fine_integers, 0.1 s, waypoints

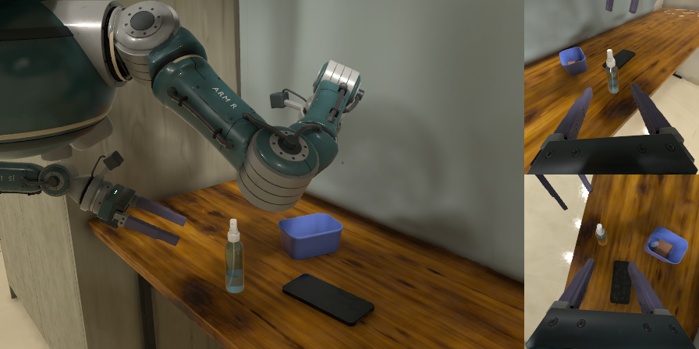R 172 -366 209, 25 34 -90, 80 -60 0, 60. L 191 -162 128, 8 -89 -44, -100 -9 0, 70. Camera -649 -414 546, 94 10 -34, 10 -99 0
17151,-36554,20924,-25787,-12981,-5788,6044,19122,-16192,12827,16160,-14820,10117,6995

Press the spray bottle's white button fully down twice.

17087,-36533,20912,-25835,-12930,-5686,6045,19045,-16026,12995,16179,-14842,10062,6995
